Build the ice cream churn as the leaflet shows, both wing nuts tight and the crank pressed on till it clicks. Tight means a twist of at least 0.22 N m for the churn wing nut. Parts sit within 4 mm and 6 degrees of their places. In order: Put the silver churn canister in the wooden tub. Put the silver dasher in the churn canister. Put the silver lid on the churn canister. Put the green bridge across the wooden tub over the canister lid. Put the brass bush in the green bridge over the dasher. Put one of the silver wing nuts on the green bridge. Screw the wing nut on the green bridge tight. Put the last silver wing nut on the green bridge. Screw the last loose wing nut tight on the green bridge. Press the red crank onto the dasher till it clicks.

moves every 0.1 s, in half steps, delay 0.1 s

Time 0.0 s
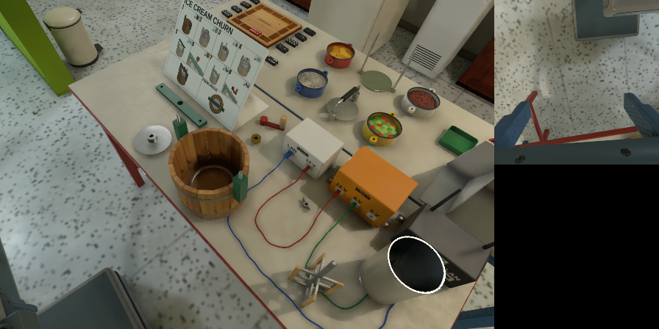C557 R432624250500600500438500578110e351530252

hold
B503500500
B512500500
B525500500
B537500500
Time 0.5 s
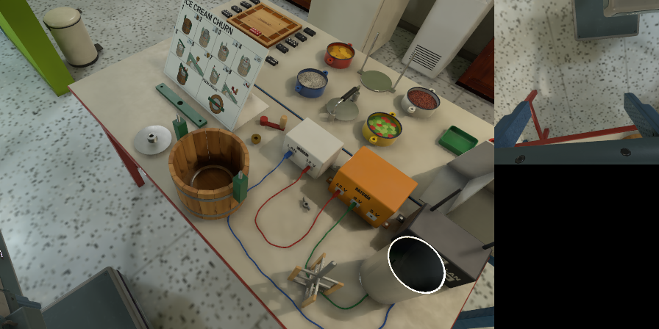C557 R433624251500600501438500578110e352530254

B547500499
B555500499
B561500499
B564500500
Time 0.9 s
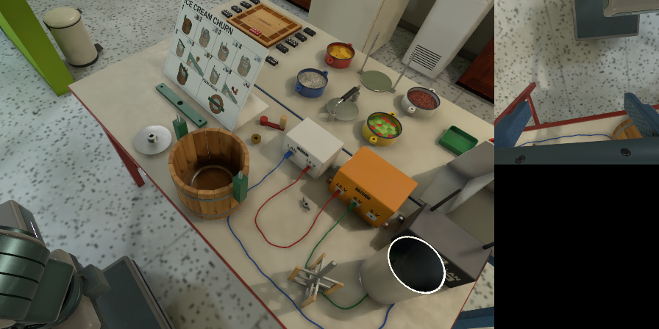C557 R451624265500600500438500578110e367530266

B565500500
B563500500
B559500499
B552500499
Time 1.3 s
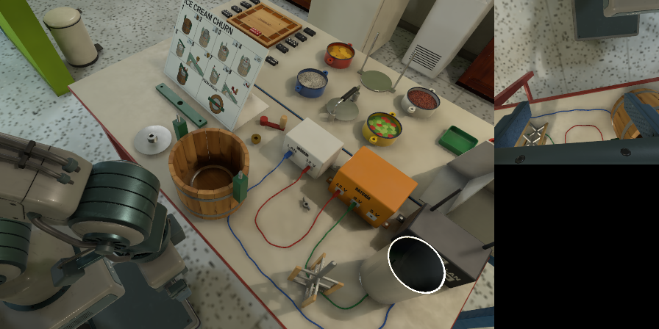C557 R473624283500600500438500579110e389530283

B543500499
B532500500
B520500500
B508500500
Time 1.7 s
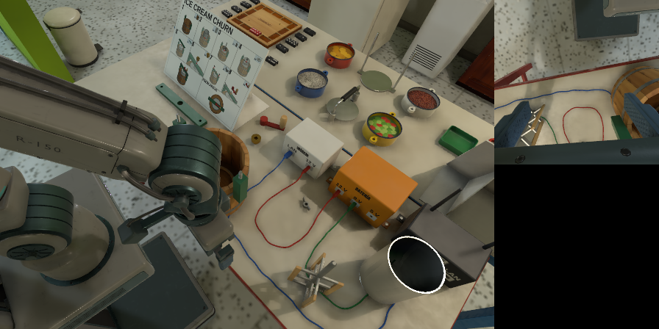C557 R486624292500600500438500579110e405530294

hold
hold
R522500499500496500460 B501500500
R549500499500490500460
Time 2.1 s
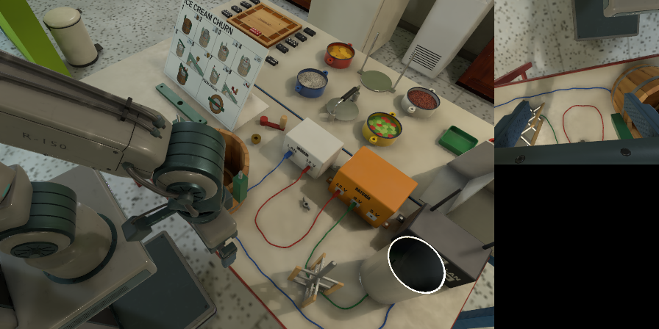C557 R487624293500600500438500579110e406530296

R576500499500486500460
R590500498500482500470
R600500496500480500500
R604500497500480500500
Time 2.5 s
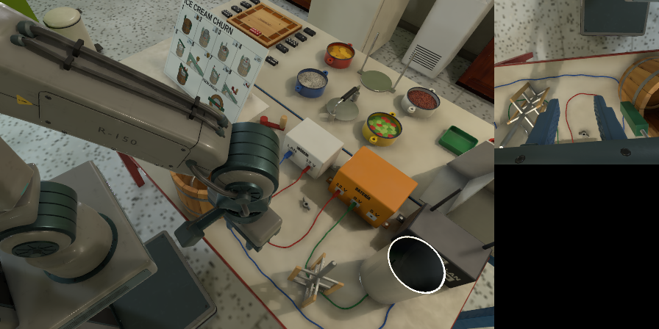C557 R505624294499600500429499571040e421530300

R603498495500480498500
R602498496500480498500
R602500498500480498500
R604502497500480498500
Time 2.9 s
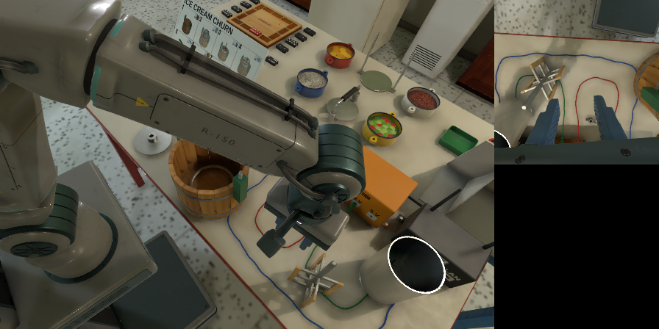C557 R525624293499600500420499560040e442535304

R604508497500480498500
R602514498500480500500
R600524498500480500500
R598534496500480498500
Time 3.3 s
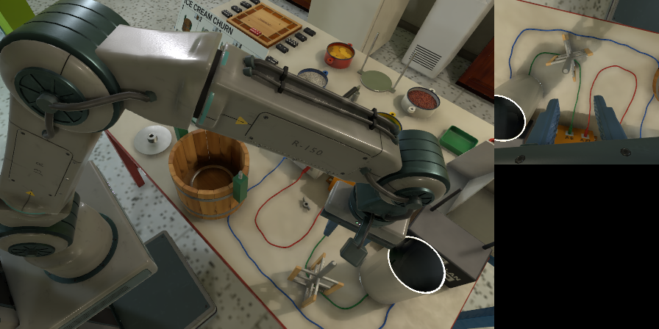C557 R550626293499600500411499546040e462545306

R592542498500480498500
R590550498500480498500
R585556497500480498500
R582558498500480498500
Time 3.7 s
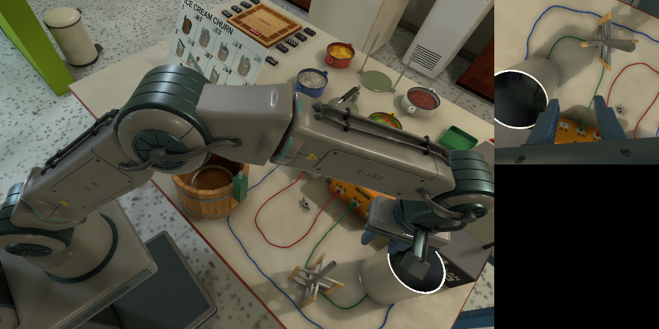C557 R570636293499600500405499532040e481561304

R567554499500484498500
R549548499500488500500
R526538498
R510526500
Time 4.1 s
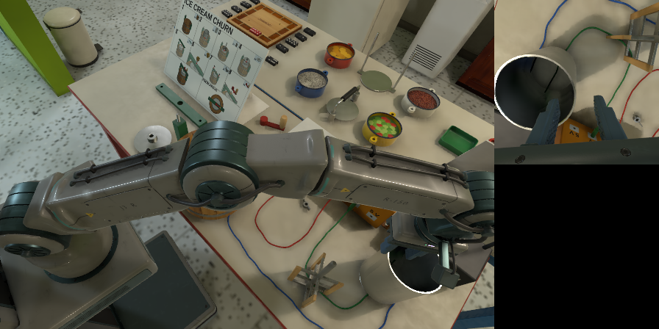C557 R582648293499600500402499521040e494580301

R500512502
R498504502500500498500
R500500500
hold
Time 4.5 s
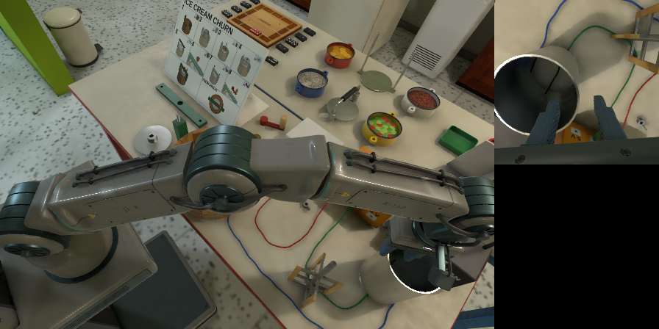C557 R583650293500600500402500521040e495582301

R500502498
R498520498
R496538499
R496552499
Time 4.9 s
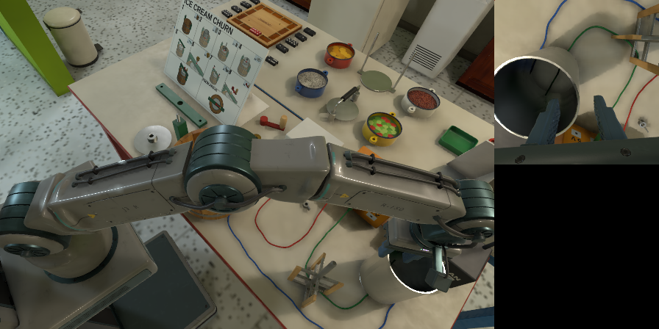C557 R583652292500600500402500521040e495582301

R498554500
R500542500
R500528500
R500514500
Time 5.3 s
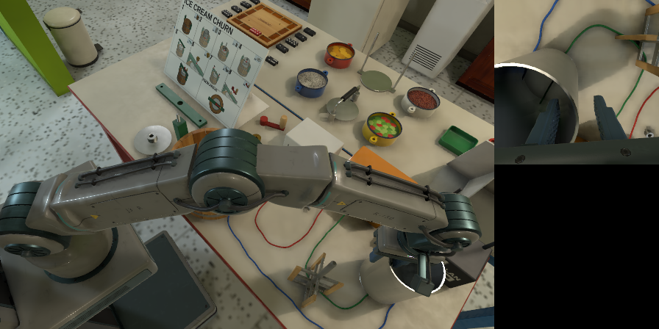C557 R582663292500600500402500521040e496584301

hold
hold
R500498500500500500460
hold
hold
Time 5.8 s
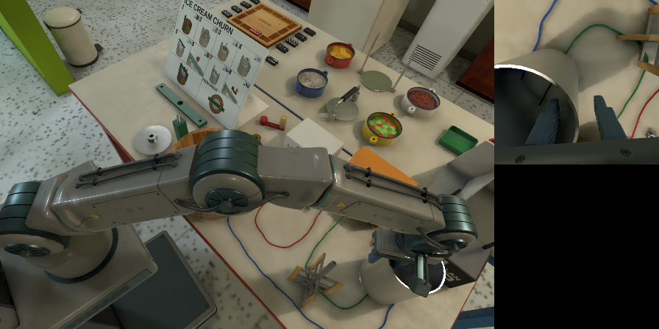C557 R582664292500600500402500521040e497585301

hold
hold
hold
R500500500
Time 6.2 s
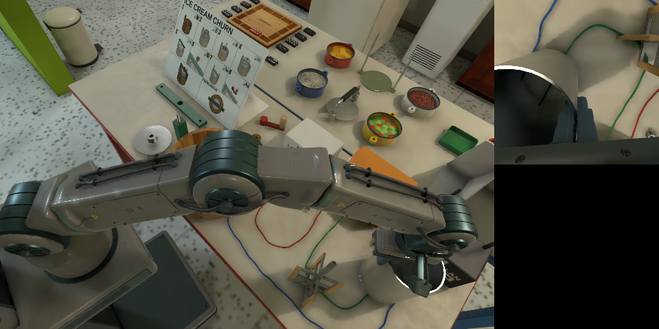C557 R582664292500600500402500521002e497585301

hold
hold
R498476500
R495448503
R482418510499498496500
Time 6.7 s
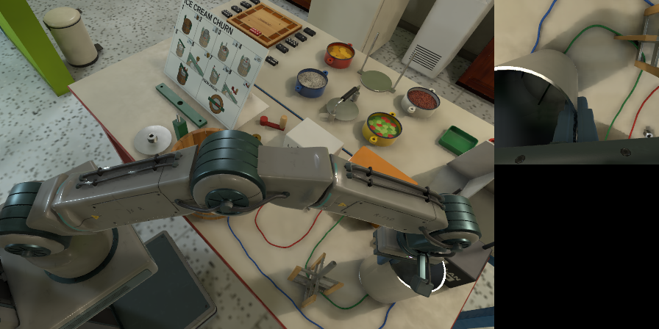C557 R582662292499600500402499521002e497585301

R464404520499496496500
R447404528500494498500
R436414535500492500500
R431420538500492498500
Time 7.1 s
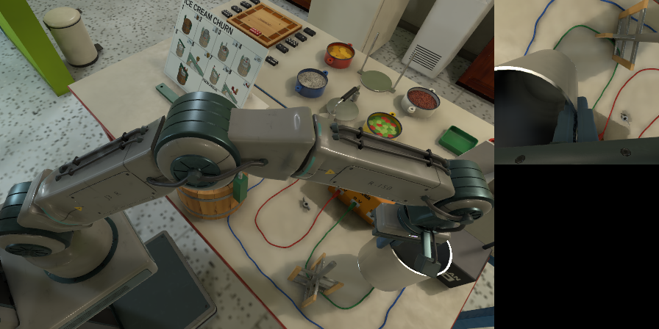C557 R573643297499600500402499518002e488570303

R429418539502494498500
R429418539502494498500
R430420536500492500500
R431420538500492500500
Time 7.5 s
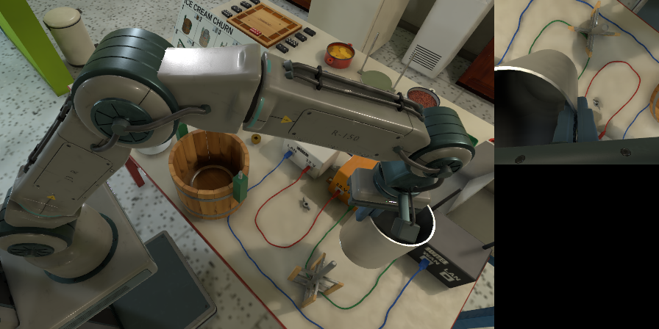C557 R560628304500600500401500513002e472553307

R431420540500492498500
R429422541500492498500
R425426541500494498500
R419434543502494498500
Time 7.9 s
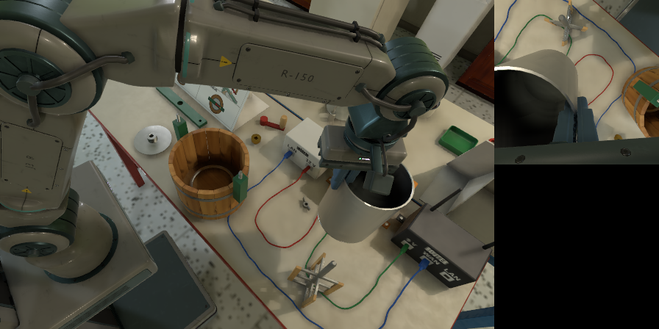C557 R544611312500600500400500507002e456542308

R416442546502492498500
R412450548500492500500
R411460551500492500500
R408470554500494498500
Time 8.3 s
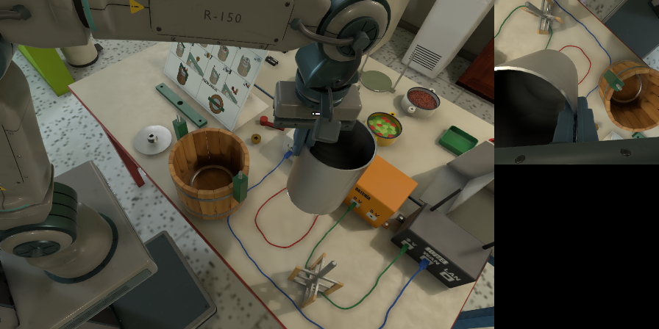C557 R524598323499600500400499501002e439534307

R405478552502494498500
R404486554502492500500
R404494554500492500500
R404498554500492498500
